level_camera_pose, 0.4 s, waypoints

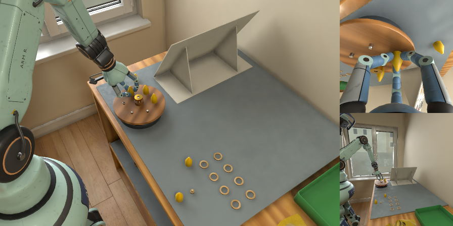R -162 758 762, 37 93 10, 32 -22 92, 18, tips 0 -15 145, 14 9 146, -16 10 146. Base. Camera 844, -1 76 65, 100 1 0
R459690441537593510532478592018t500500500i500500500m500500500 B500500500

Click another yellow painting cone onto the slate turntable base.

R460690441537592510530478593023t500496500i502501500m498502500 B501500500
